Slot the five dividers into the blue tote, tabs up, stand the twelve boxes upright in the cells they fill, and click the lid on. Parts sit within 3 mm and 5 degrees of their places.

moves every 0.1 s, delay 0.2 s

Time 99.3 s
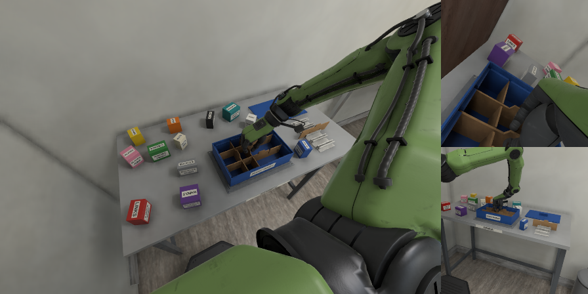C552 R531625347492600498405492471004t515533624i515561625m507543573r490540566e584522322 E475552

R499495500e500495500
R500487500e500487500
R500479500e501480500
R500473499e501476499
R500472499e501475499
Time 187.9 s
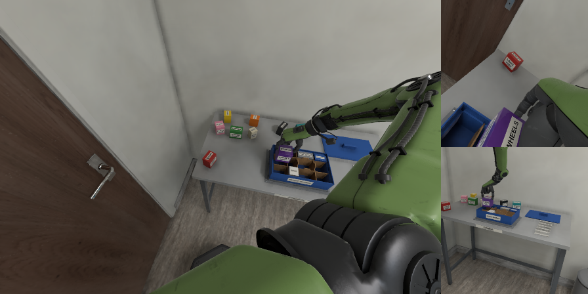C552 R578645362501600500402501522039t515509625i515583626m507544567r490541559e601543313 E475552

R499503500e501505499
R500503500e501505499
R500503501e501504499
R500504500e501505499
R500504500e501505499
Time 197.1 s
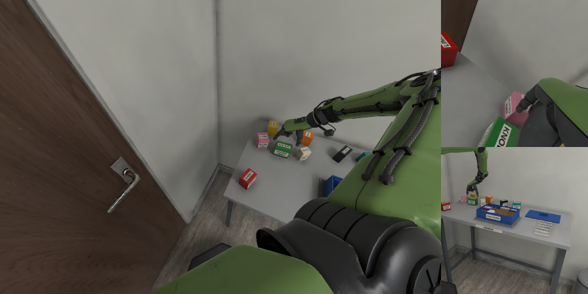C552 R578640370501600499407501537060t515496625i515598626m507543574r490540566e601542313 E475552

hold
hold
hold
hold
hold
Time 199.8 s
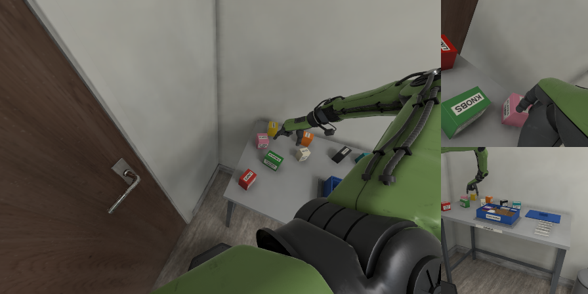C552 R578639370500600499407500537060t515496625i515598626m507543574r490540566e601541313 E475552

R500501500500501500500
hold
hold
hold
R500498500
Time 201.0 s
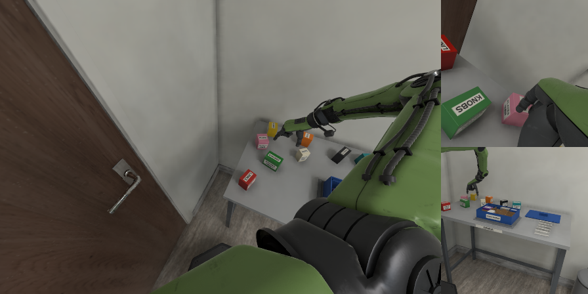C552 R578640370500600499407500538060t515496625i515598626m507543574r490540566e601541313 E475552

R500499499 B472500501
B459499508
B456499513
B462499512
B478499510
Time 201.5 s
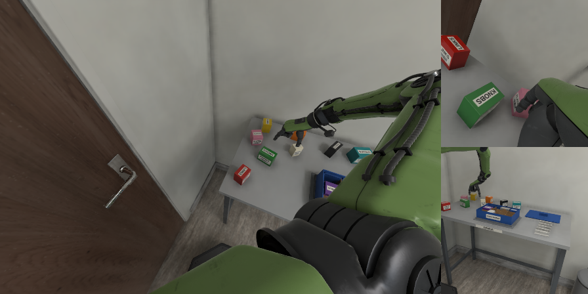C552 R578640369500600499407500538060t515496625i515598626m507543574r490540566e601541313 E475552

hold
hold
hold
hold
hold
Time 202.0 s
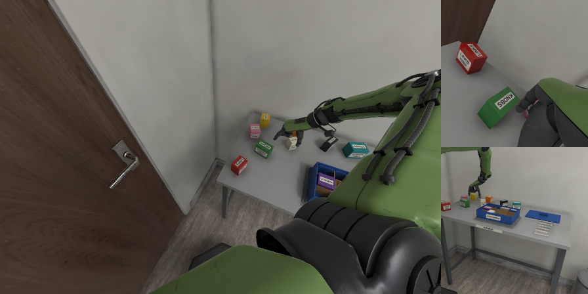C552 R579640370500600499407500537060t515496625i515598626m507543574r490540566e601541313 E475552

hold
hold
hold
hold
hold
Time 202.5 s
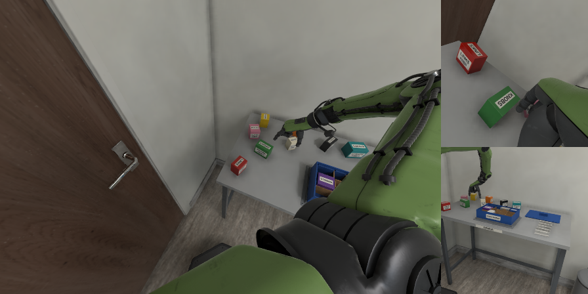C552 R578640370500600499407500538060t515496625i515598626m507543574r490540566e601541313 E475552

R488500502500504500500 B500500500
R475500505500510500500
R460499506500516500500
R453498504500519500500
R458497500500518500500
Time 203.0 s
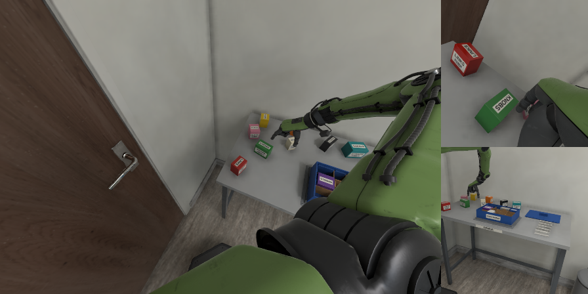C552 R574640371500600499410500543060t515496625i515598626m507543574r490540566e600540314 E475552

R470497499501514500500
R484498499
hold
R500500500500501501500
hold
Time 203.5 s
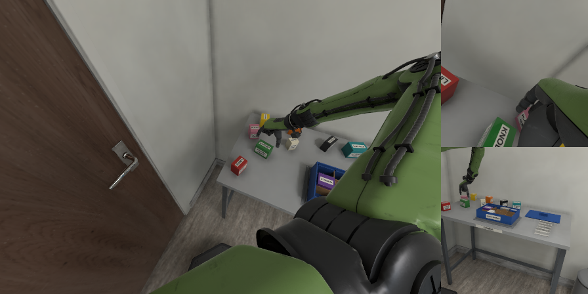C552 R556639371500600499424500565060t515496625i515598626m507543574r490540566e597535316 E475552

R500500500500500500500
hold
R499498501
R499497502
R499498502
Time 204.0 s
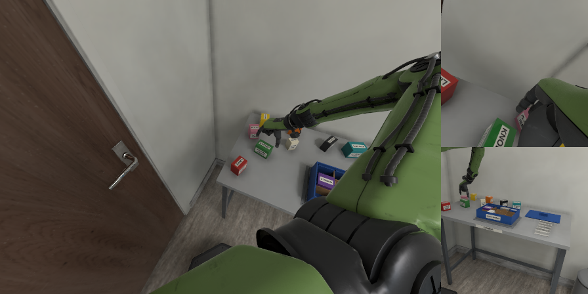C552 R556639371500600499424500565060t515496625i515598626m507543574r490540566e597535316 E475552

hold
hold
hold
R500505500e499505501
R500513500e499513501
R500521501e499520501
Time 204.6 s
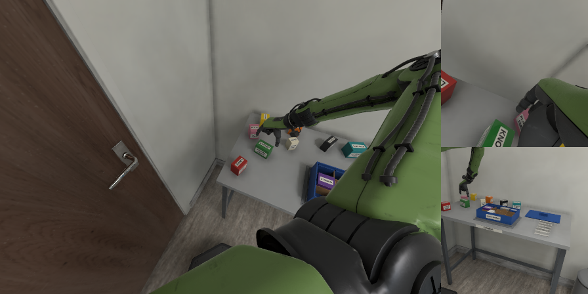C552 R556638372500600499424500565060t515496625i515598626m507543574r490540566e596535317 E475552

R500525501e499523501
R500524501e499523501
R499518500e500519500
R499509500
hold
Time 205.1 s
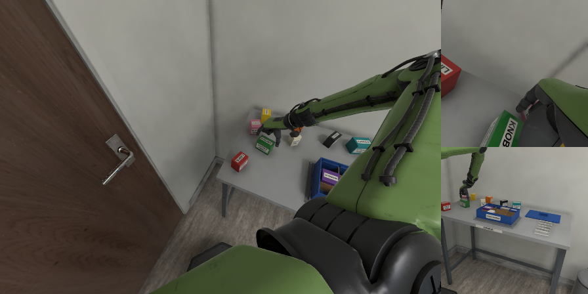C552 R556639372500600499424501565060t515496625i515598626m507543574r490540566e596535317 E475552

hold
Rt500502500i500497500
Rt500504500i500496500
R500500500i500496500
Rt500504500i500496500
Rt500504500i500496500
hold
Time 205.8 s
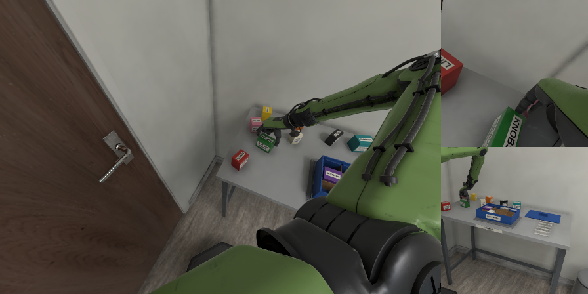C552 R556638372500600499424500565051t515501625i515591626m507543574r490540566e596535317 E475552

Rt500503500i500497500
Rt500503500i500496500
Rt500499500
Rt500502500i500498500
Rt500505500i500496500m500500497r500500497
Rt500506500i500497500
Rt500507500i500495500m500500497r500500497
Ri500494500m500500497r500500497
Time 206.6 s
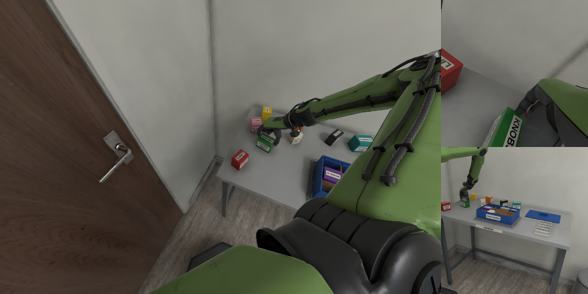C552 R556638372500600499424500565048t515503625i515589626m507543573r490540564e596535317 E475552

R500496500m500500497e499495501
R500489500m500500497r500501498e499488501
R500480500e500481500
R500473499m500501498r500501498e500477500
R500469499e501475499
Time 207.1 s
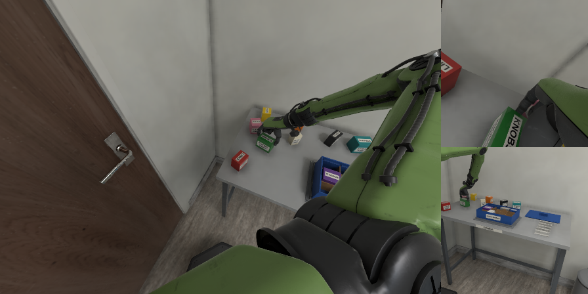C552 R556638372500600499424500565047t515504624i515589625m507543568r490541560e596536317 E475552

R500471499500500499500e500476500
R501473499e500476500
R501475498e500477500
R500475498e500477500
R500476497e500477500
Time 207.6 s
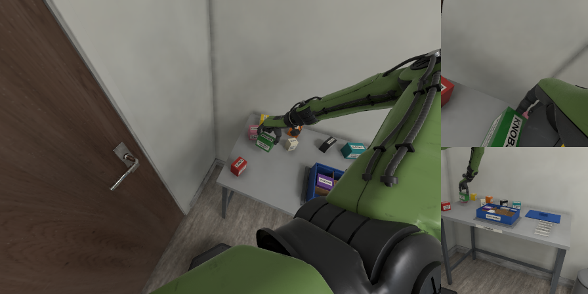C552 R556637372499600499424500565048t515504624i515589625m507544566r490542559e596535316 E475552

R500481498e500479501
Re500488500
R500497499
hold
hold
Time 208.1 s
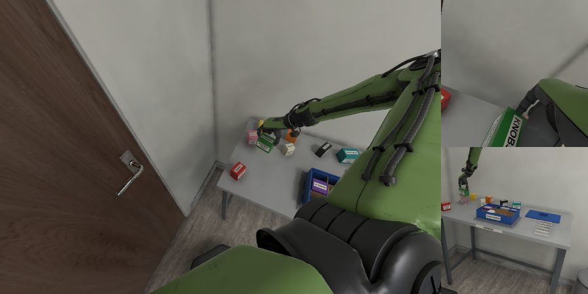C552 R556638372500600499424501565048t515504624i515589625m507544566r490542559e596535317 E475552

hold
hold
B500500495
B500500484
B500500470
R501500500 B500500456
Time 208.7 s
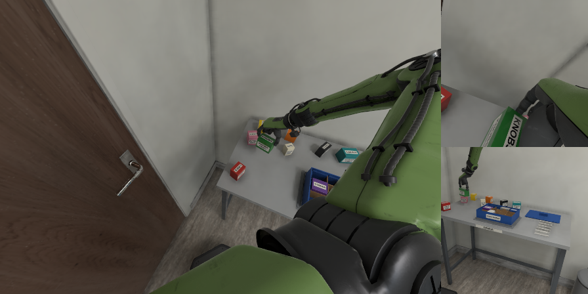C552 R556638372500600499424501565048t515504624i515589625m507544566r490542559e596535317 E475552

R502500500 B500500445
B500500435
B500500428
R500500499 B500500423
B500500420
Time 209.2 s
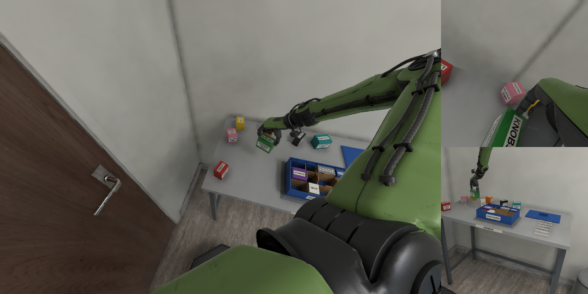C552 R556639372500600499424501565048t515504624i515589625m507544566r490542559e596535317 E475552

R500500500 B500500419
B500500421
B500500426
R499499500 B500500433
B500500443
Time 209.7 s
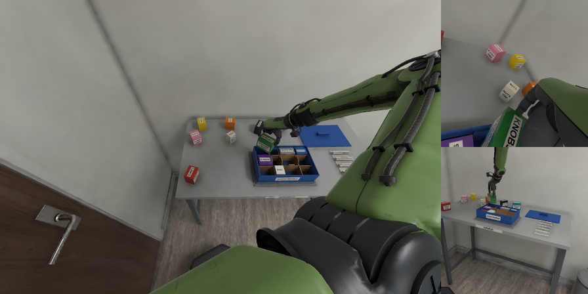C552 R556639372500600499424501565048t515504624i515589625m507544566r490542559e594535319 E475552

B500500454
R498499500 B500500467
B500500480
R498499500
R498499500t499506500
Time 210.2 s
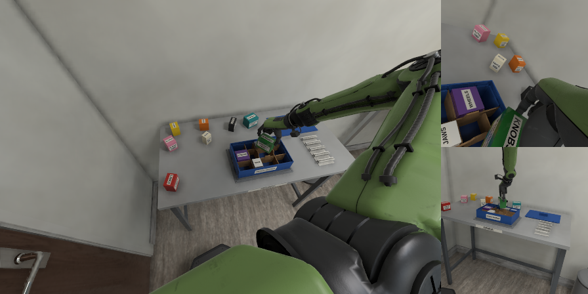C552 R556638372500600499424500565048t515504624i515589625m507544566r490542559e595535317 E475552

hold
hold
hold
R501500497500495500500
R501500493500489500500
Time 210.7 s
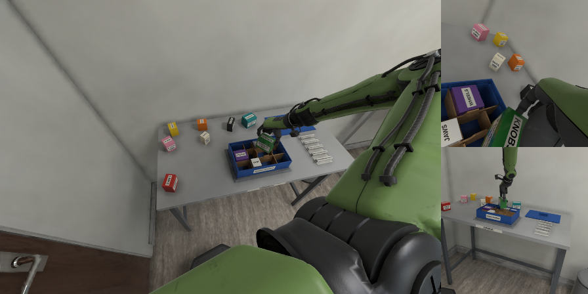C552 R556638372500600499424500565048t514504624i515589625m507544566r490542559e596535317 E475552

R502501489500482500500
R503501486500477499500
R504501485500475499500
R504501485500474500500
R504500485500474500500
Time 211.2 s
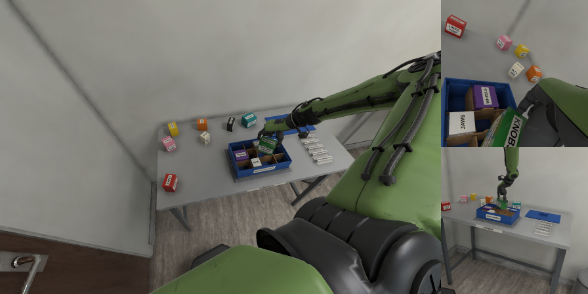C552 R558639367501600500407501538048t514504624i515589625m507544566r490542559e596536317 E475552

R504500485499475500500
R504500486499475500500
R504500487500476500500
R504500490500479500500
R503501492499485500500
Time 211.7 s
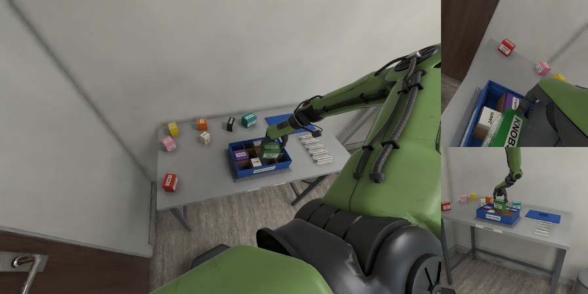C552 R560639361500600500400500498048t514504624i515589625m507544566r490542559e593535320 E475552

R501500496499492500500
R500500498500497500500
hold
Rt501506500
hold
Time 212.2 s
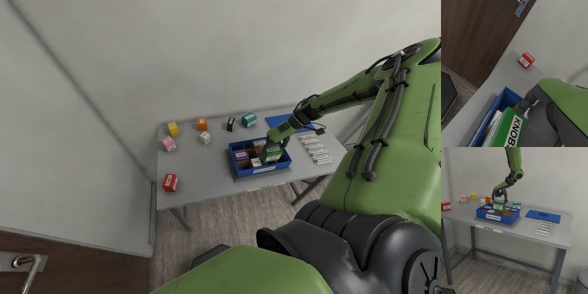C552 R561639358500600500402500479048t514504624i515589625m507544566r490542559e590535323 E475552

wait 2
R500500500
R500501500
hold
R499502500e500503500
R499502500e500504500
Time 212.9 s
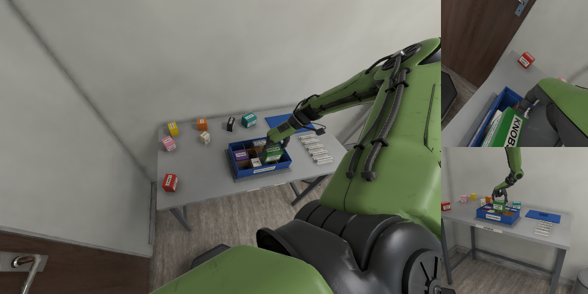C552 R561640359500600500402500479048t515504624i515589625m507544566r490542559e590535323 E475552

R499503500e500504500
R500502500e500503500
R500503500e500503500
R500503500e500504500
R500504500e500504500
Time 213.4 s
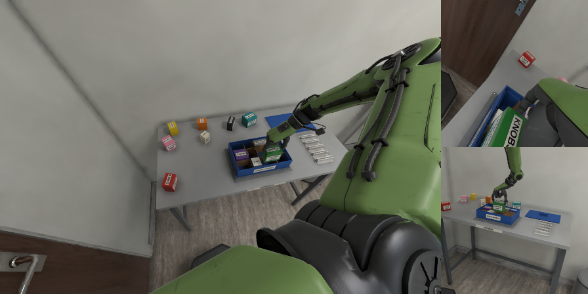C552 R561640358500600500402500479048t515504624i515589625m507544566r490542559e590536322 E475552

R500504500e500504500
R500504500e500504500
R499504500e500504500
R499504499e500505500
R499504500e500505500
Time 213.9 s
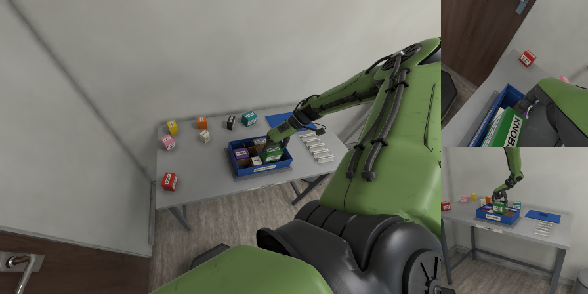C552 R561640359500600500402500479048t515504624i515589625m507544566r490542559e590536322 E475552

R500505500e500505500
R500505500e500506500
R500505500e500506500
R500505500e500506500
R500505500e500506500
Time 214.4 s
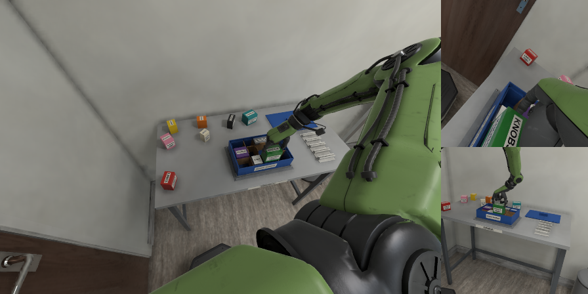C552 R561640358500600500402500479048t515504624i515589625m507544566r490542559e590535322 E475552

R499505500e500506500
R499505500e499506500
R500505500e499506500
R500505500e500506500
R500506499e500506500
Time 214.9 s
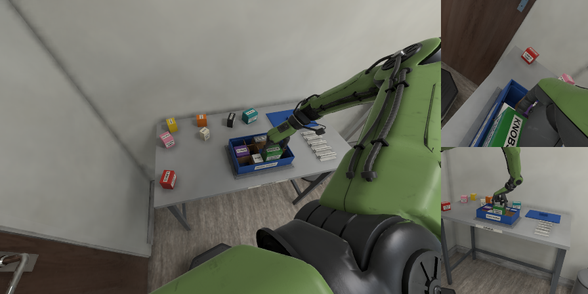C552 R561639358500600500402500479048t515504624i515589625m507544566r490542559e590536323 E475552

R499506499e500506500
R500505500e500506500
R500505500e499506500
R500504500e499506500
R499505500e499505500
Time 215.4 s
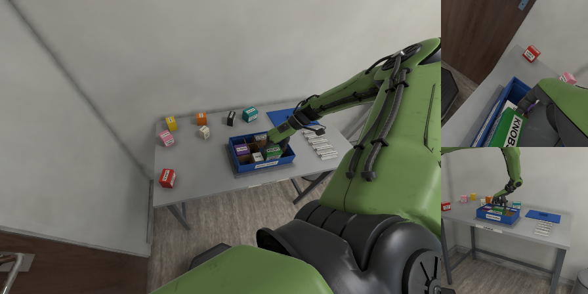C552 R561640358500600500402500479048t515504624i515589625m507544566r490542559e590535322 E475552

R499504500e499505500
R500504500e500505500
R500504500e500505500
R500504500e500505500
R500504500e500504500
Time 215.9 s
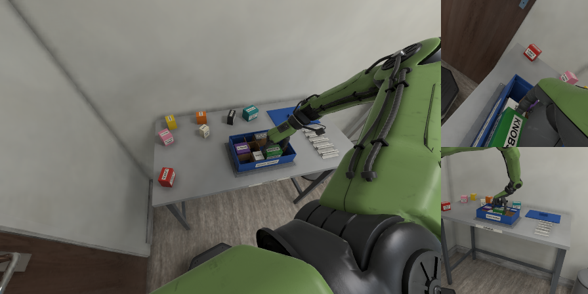C552 R561640358500600500402500479048t515504624i515589625m507544566r490542559e590536322 E475552

R500503500e500504500
R499503499e500504500
R499503499e500503500
R500503500e500503500
R500502500e500503500
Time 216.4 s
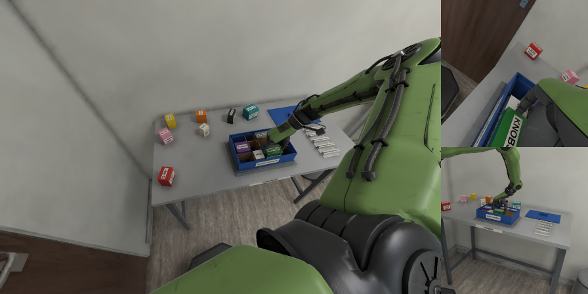C552 R561640358500600500402500479048t515504624i515589625m507544566r490542559e590536322 E475552

R500502500e500502500
Re500502500
R500501500
hold
hold
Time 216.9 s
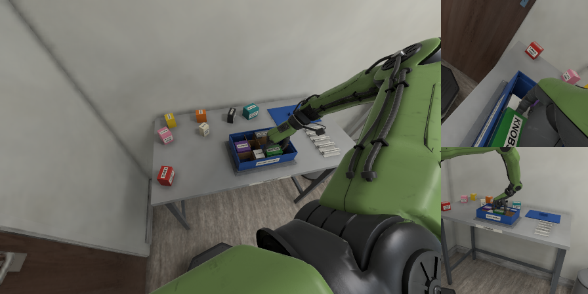C552 R561640358500600500402500479048t515504624i515589625m507544566r490542559e590535322 E475552

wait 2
Rt501503500i500497500
Rt500501500i500499500
R499500500t500499500i500501500
Rt500497500i500503500
Rt500496500i500504500
R500500500t500496500i500505500m500500502r500500502
